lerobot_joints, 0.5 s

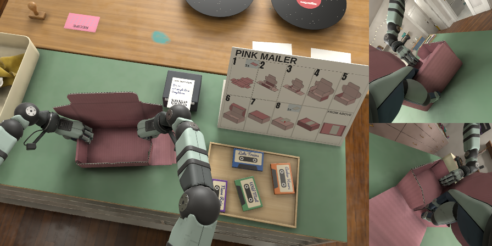R joints 113 20 26 60 -12 -55 -94, 616 -150 41, 14 1 -99, -7 100 0, 0, tips 13 32 105, 19 41 105, 3 44 105, -11 45 102. L joints 98 16 43 46 -8 -65 -92, 606 71 20, -3 -20 -98, 9 97 -21, 16, tips 13 -26 104, 18 -55 105, 4 -54 105, -11 -52 102. Torso joints 617. Base. Camera 224 -263 1100, 38 0 -92, 1 -100 1
{"right_j1.pos": 112.6, "right_j2.pos": 19.5, "right_j3.pos": 25.6, "right_j4.pos": 59.6, "right_j5.pos": -12.0, "right_j6.pos": -55.3, "right_j7.pos": -93.9, "right_grip.pos": 0, "right_thumb_x.pos": 12.8, "right_thumb_y.pos": 31.9, "right_thumb_z.pos": 104.9, "right_index_x.pos": 18.8, "right_index_y.pos": 41.2, "right_index_z.pos": 105.2, "right_middle_x.pos": 3.2, "right_middle_y.pos": 43.6, "right_middle_z.pos": 104.7, "right_ring_x.pos": -11.2, "right_ring_y.pos": 44.7, "right_ring_z.pos": 102.4, "left_j1.pos": 98.3, "left_j2.pos": 15.6, "left_j3.pos": 43.2, "left_j4.pos": 46.2, "left_j5.pos": -7.5, "left_j6.pos": -65.0, "left_j7.pos": -91.9, "left_grip.pos": 19, "left_thumb_x.pos": 12.6, "left_thumb_y.pos": -26.5, "left_thumb_z.pos": 104.4, "left_index_x.pos": 17.8, "left_index_y.pos": -55.1, "left_index_z.pos": 105.5, "left_middle_x.pos": 3.6, "left_middle_y.pos": -54.1, "left_middle_z.pos": 104.8, "left_ring_x.pos": -10.6, "left_ring_y.pos": -51.6, "left_ring_z.pos": 102.2, "t1.pos": 617.2, "forward.pos": 0.0, "left.pos": 0.0, "turn_left.pos": 0.0}

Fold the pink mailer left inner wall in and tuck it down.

{"right_j1.pos": 114.2, "right_j2.pos": 22.1, "right_j3.pos": 27.3, "right_j4.pos": 65.9, "right_j5.pos": -7.4, "right_j6.pos": -49.3, "right_j7.pos": -100.5, "right_grip.pos": 0, "right_thumb_x.pos": 14.8, "right_thumb_y.pos": 54.2, "right_thumb_z.pos": 95.8, "right_index_x.pos": 16.6, "right_index_y.pos": 31.1, "right_index_z.pos": 101.0, "right_middle_x.pos": 4.1, "right_middle_y.pos": 38.7, "right_middle_z.pos": 101.8, "right_ring_x.pos": -9.9, "right_ring_y.pos": 40.1, "right_ring_z.pos": 101.0, "left_j1.pos": 98.1, "left_j2.pos": 15.4, "left_j3.pos": 43.2, "left_j4.pos": 45.8, "left_j5.pos": -7.5, "left_j6.pos": -65.2, "left_j7.pos": -92.0, "left_grip.pos": 18, "left_thumb_x.pos": 12.7, "left_thumb_y.pos": -27.2, "left_thumb_z.pos": 103.8, "left_index_x.pos": 17.8, "left_index_y.pos": -54.5, "left_index_z.pos": 105.9, "left_middle_x.pos": 3.7, "left_middle_y.pos": -53.3, "left_middle_z.pos": 105.0, "left_ring_x.pos": -10.5, "left_ring_y.pos": -51.3, "left_ring_z.pos": 102.1, "t1.pos": 617.7, "forward.pos": 0.0, "left.pos": 0.1, "turn_left.pos": 0.0}
